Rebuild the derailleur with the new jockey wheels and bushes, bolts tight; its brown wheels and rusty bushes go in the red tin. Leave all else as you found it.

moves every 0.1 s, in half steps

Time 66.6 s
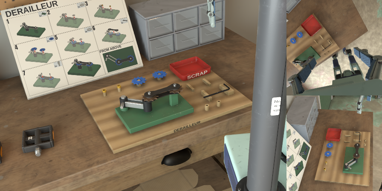C532 R558606505500600501600500504138e571511422

hold
B500501505
B499504517
B499508533
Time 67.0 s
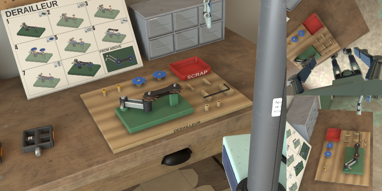C532 R553606505500600501600500508138e570511422

B498512549
B497515560
B497517566
B497517566
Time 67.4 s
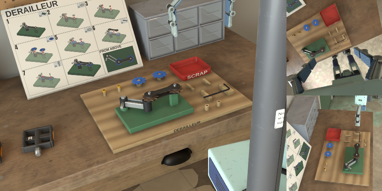C532 R527606496500600501597500526138e560511419

B497515562
B497513555
B498509540
B499506525
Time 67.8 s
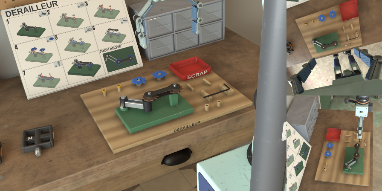C532 R508606486500600501591500540138e551511414

hold
hold
hold
hold
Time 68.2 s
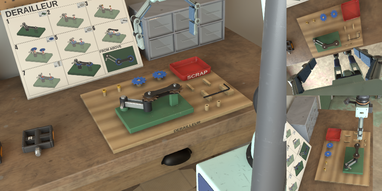C532 R507606486500600501591500541138e551511413

hold
R511512507490514497460
R522524514481530494460
R531536521472540493460
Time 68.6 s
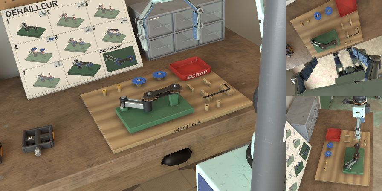C532 R510610488502600491596501527126e547512418

R536540523468548492460
R540544524464550496460
R540544522464550500460
R541544521465550504460
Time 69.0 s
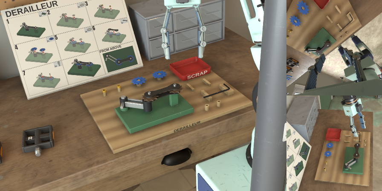C532 R519619493495593464599501488069e539519436

R542546523466550506460
R544548523467550509461
R543550521469550513500
R545552520469550515500
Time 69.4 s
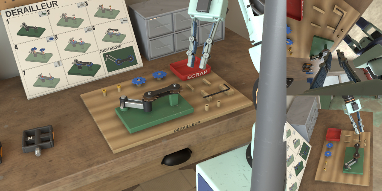C532 R529630498471580448588501452023e542530455

R545554518471550519500
R546558518474552522500
R546558518476552523500
R543554514478550527500
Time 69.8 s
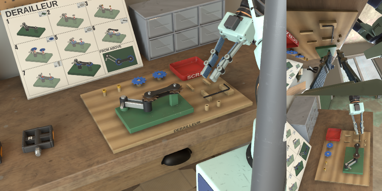C532 R539643502438562451562500422023e554543471

R541552513482546528500
R533542510488536521500
R522528507494524513500
R510512503498512505500
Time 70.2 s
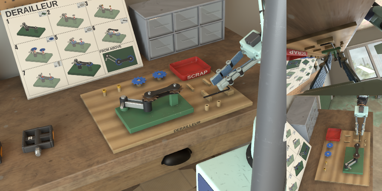C532 R546651504420547464542501409023e568554478

hold
R499500498500500500500
hold
hold
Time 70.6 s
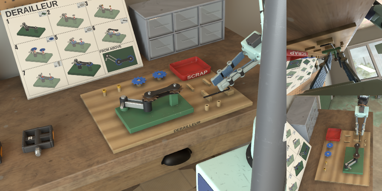C532 R546651503419547464541501409023e568554478

hold
hold
R499516498
R499530496
R499532498
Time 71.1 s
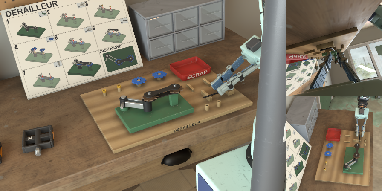C532 R545655503419547464541501409023e569556479

R500524500
R500514500
R500506500
R500502500
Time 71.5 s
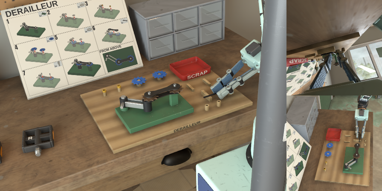C532 R545658503419547464541501409023e569559481

R500502500500500500478
R500500500
hold
hold
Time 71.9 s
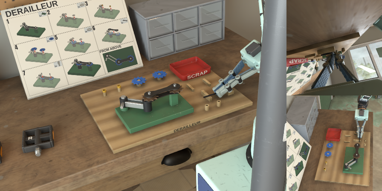C532 R545658503419547464541501409004e569559481

hold
hold
hold
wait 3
R500492500
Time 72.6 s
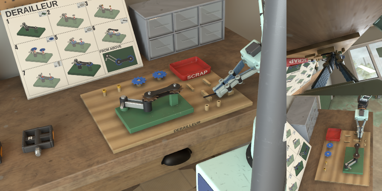C532 R545658503419547464541501409004e569559481

R499482498501500497500
R493466498505502490500
R486452496509502478500e454424455
R478446491515502465500e432398428
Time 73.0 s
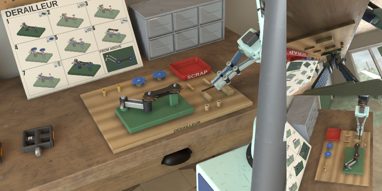C532 R543649502425558468540501408004e564549475

R470446487519504457500
R467448486519502453500
R467448486517502452500
R463448485517502452500
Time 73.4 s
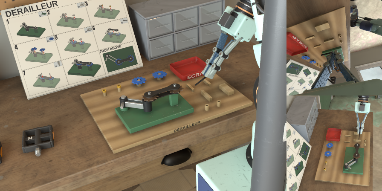C532 R536637499450585481537501407004e549526451

R462452484519502453500
R461456484519504453500
R459462485517504452500
R457470486515504452500
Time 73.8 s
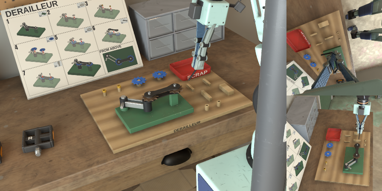C532 R527628496484599495535501406004e545515426

R452476485518504454500
R450480484518504454500
R452484485517504452500
R452488485517506452500
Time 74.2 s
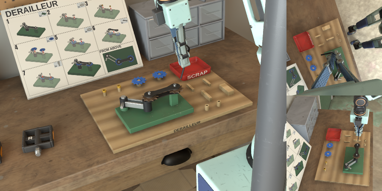C532 R516624492520598508532501405004e538514418

R454492484516506454500
R464494487512504462500
R472498493510502473500
R486500496505500485500
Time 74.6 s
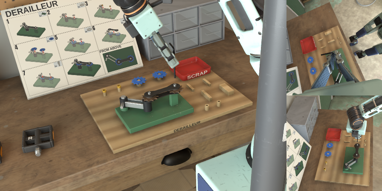C532 R508623490544589515530501405004e523519416

hold
hold
hold
hold
hold
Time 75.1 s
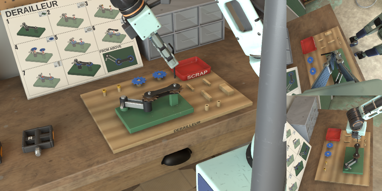C532 R508623490544588515530501405004e522520416

hold
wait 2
R499512498
R498522494
R499520496
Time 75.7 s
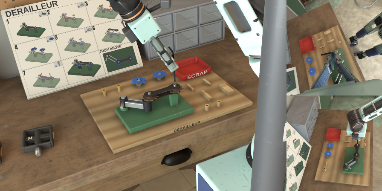C532 R508626489544588515530501405004e521520416

R499512498
R500508500
R500506500
R500506500
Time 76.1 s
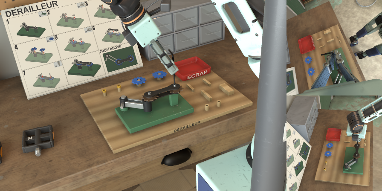C532 R508628489544588515530501405004e520521416

R500506500500498500500
R500504500500486500500
R501504497501472502500
R501502497501464502500
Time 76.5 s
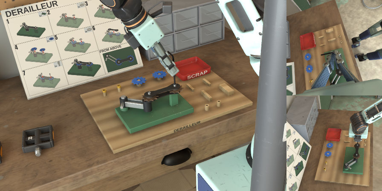C532 R508628489541588522544502410004e522520415

R501500497500466500500
R500500500498480501500
hold
hold
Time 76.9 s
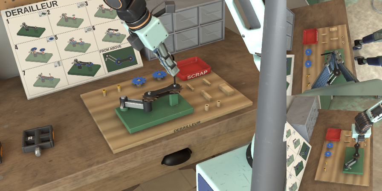C532 R508628489538589526555501416004e526517413

R498500501502500499500
hold
R500500500500498500500
hold
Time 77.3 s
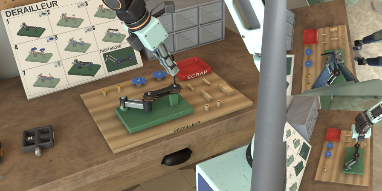C532 R508628489538588527555501417004e526517413

R500500500500500500500
hold
R499500503497500497500
R497500503492500494500
R496500506492500494500
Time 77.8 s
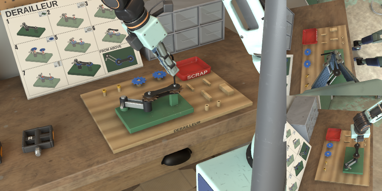C532 R508628489540588524555497417004e524518414

R498502505492500494500
R497502503
R498502501500500500538
hold
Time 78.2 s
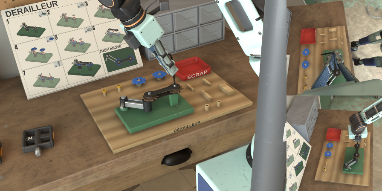C532 R508628490543588520555492417004e522520416

hold
hold
hold
hold
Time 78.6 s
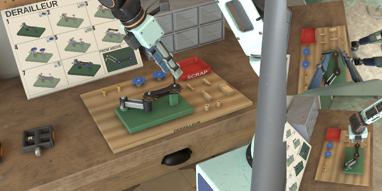C532 R507629490542588520555493417044e522520416

R501498502498496501500
R501496502492484503500
R501492502487472505500
R501488504481460507500
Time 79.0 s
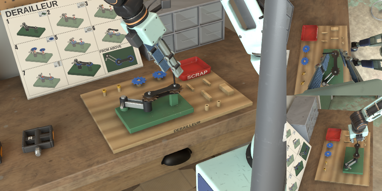C532 R507628490538590520564490424044e525518416

R499488504480452509500
R500486506476446511500
R500484506474444511500
R501486508472440512500
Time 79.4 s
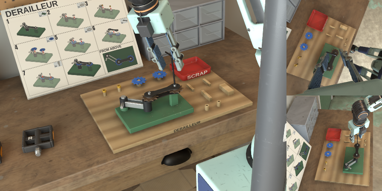C532 R508624492524596517590485458044e535515417

R501486510472438512500
R502484512472438512500
R500484511474442509500
R500488511475444509500
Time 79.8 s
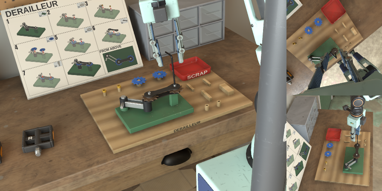C532 R508621494511599504599489505044e539514421

R500490513476448511500
R500490513480454509500
R499492509486464507500
R499496503491480503500
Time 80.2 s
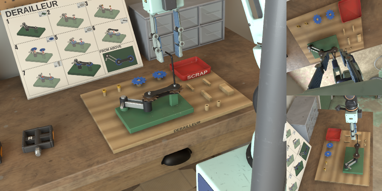C532 R508619496505600492592499540044e539516428

R498500501496494501500
hold
hold
hold
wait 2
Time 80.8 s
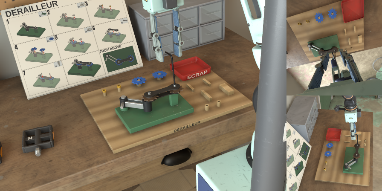C532 R508619496504599491591500542044e538517429

R502500495505500502500
R505498490510500505500
R504496492508500504500
hold
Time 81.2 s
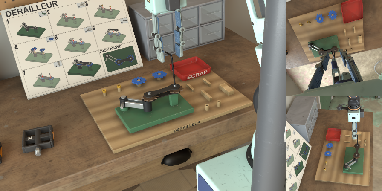C532 R508618495502600496591500543044e541515425

R498502501
R499502498500500500460
R501500497500500500460
R500500500500500500460
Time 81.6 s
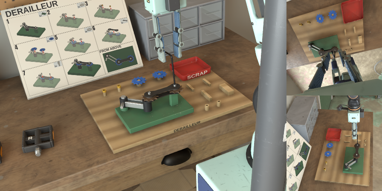C532 R508619495502600496591500543030e541515425

R501500502500500500464
R500500500
hold
hold
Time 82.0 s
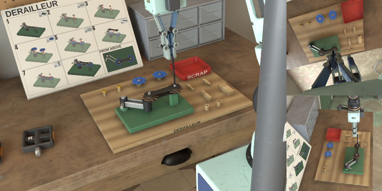C532 R508619495502600496591500543003e541515425

hold
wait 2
R502500495505500502500
R503500490510496505500
R501502491508478504500
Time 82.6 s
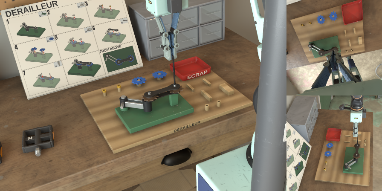C532 R509618494499600501589500546003e544513421

R496502495503458501500
R495502498497450499500
R494502496497448499500
R494504494500446500500
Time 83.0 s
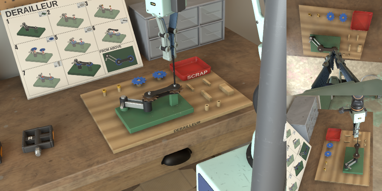C532 R508618493500600501568499573006e545513421

R493504492500442500500
R493504492500440500500
R492504490499442498500
R495502493499444498500
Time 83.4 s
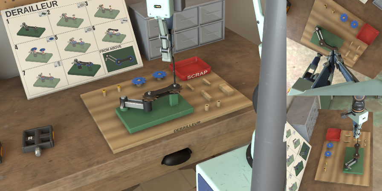C532 R507618491500600502532499595003e546513420

R498502494498450501500
R499502496498468501500
R500502500500492500500
R501502504500516500500
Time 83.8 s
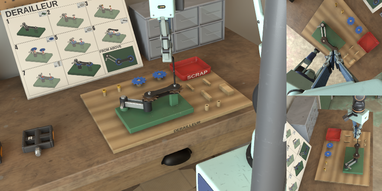C532 R506618491500600501516499599003e546513420

R502502506500530500500
R501502504500524500500
hold
hold
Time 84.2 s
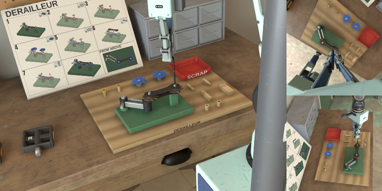C532 R507618491500600501529499596003e546513420

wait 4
R500498500
R500492500
R501484502
R498478501500504500500
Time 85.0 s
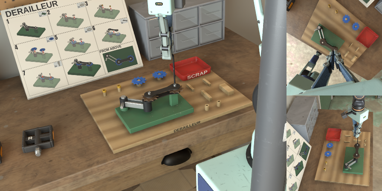C532 R507616491500600501529499596003e547513420

R488478496500518500500
R476478493500538500500
R464486489500560500500
R457498486498578501500
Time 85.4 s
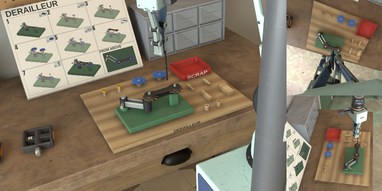C532 R501613490500600501560499580003e546513419

R452508483498586501500e472506499
R454514482500584500500
R464516483500566500500
R479512488501544502500
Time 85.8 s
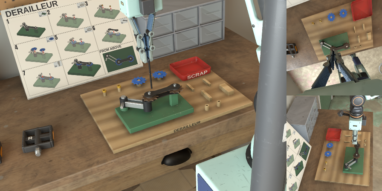C532 R492615486500600501593500536003e540514419

R490506495501524502500
hold
hold
hold
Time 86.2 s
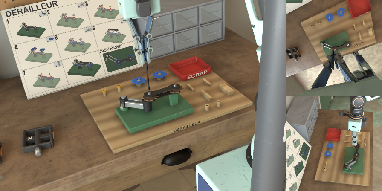C532 R491616486500600501595500530003e540514419

hold
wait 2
R500504500
R500508500
R500510500
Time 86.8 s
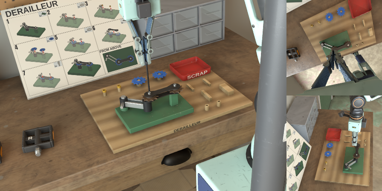C532 R491617486500600501595500530003e539514419

R500506500
R500504500
R500506500500498500500
R497504499500484500500
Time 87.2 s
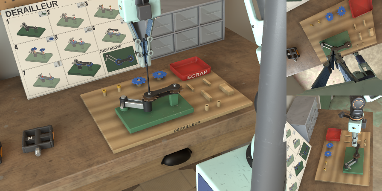C532 R491618486500600501595500532003e539514419

R497502499500470500500
R495500498500466500500
R495500498500468500500
R497500499500478500500
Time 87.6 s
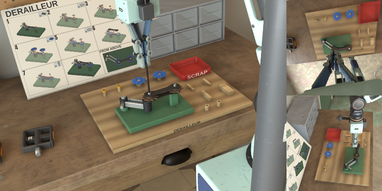C532 R490618485500600501584500554003e539514420

hold
hold
R497502499500476500500
R494504496500452500500
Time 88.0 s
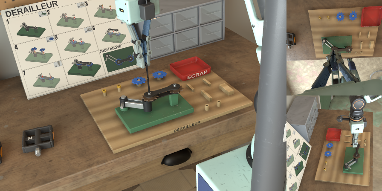C532 R490618485499600501577500564004e539514420

R494504494500442500500
R493504492500438500500
R495504491499436498500
R495504491499436498500
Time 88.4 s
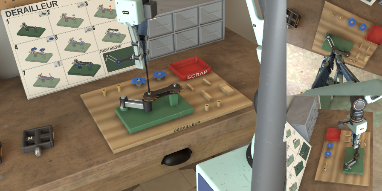C532 R489618483500600501543499590003e540514420

R495504491500438500500
R498504494500446500500
R499504496500466500500
R499504498500490500500
